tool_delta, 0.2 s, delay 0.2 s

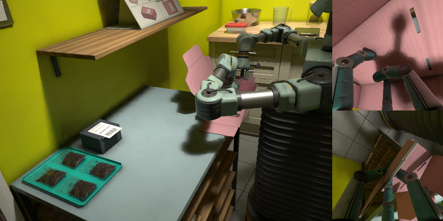R 358 600 1335, -15 94 -31, -39 -35 -85, 0, tips 0 -10 146, 5 5 147, -5 5 146. L 244 601 1107, 9 97 23, -41 25 -88, 49, tips 0 -21 116, 31 -20 145, -33 -21 147. Base. Camera 1413, -4 48 88, 100 8 0

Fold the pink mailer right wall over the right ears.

R500503501512501500521t500519489i475483478m523484480 L501503509498501500499t500500500i500501501m499502501 B500500500
